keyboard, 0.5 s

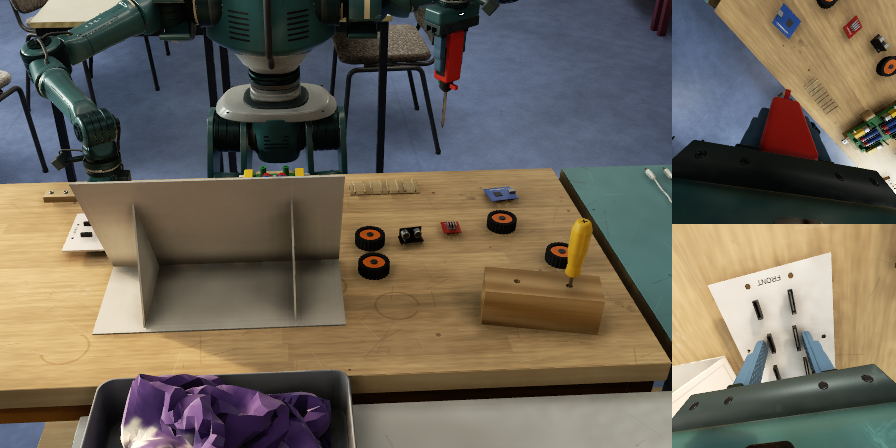R -434 813 1279, 0 100 0, -6 0 100, 50. L 232 580 1540, 0 100 0, -79 0 -61, 42. Base. Camera 844, 0 54 84, 100 0 0

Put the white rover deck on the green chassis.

R> x16 L> x10
